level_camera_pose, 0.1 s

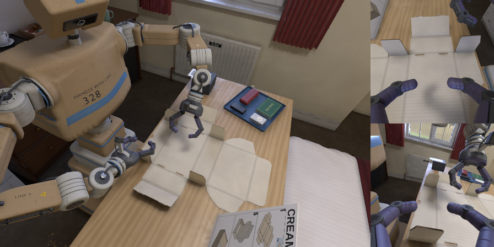R -111 617 477, 39 27 88, 92 -18 -36, 47, tips 0 -32 130, 0 31 131. L 34 635 520, -26 77 -59, -91 0 41, 47, tips 0 32 130, 0 -31 130. Base. Camera 736, 5 73 68, 100 -7 0
R472654369539527588592482464047t500500500i500500500 L508659380474577441409500541047t500500500i500500500 B500500500

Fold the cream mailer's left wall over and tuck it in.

L508659380474577441409500541059t500509510i500489510
